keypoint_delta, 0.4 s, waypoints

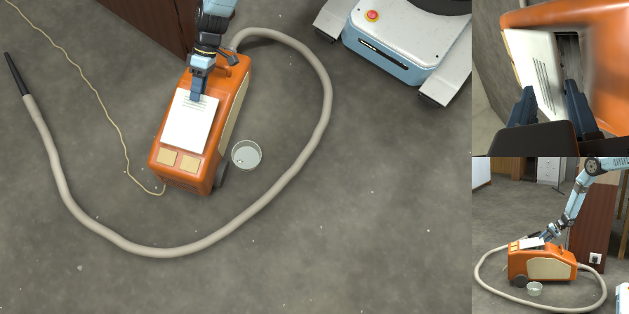R -147 1182 545, -23 67 -70, 21 74 64, 34. Camera 1502, -3 96 29, 100 3 0

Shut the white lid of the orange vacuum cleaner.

R503527508501503502499497497
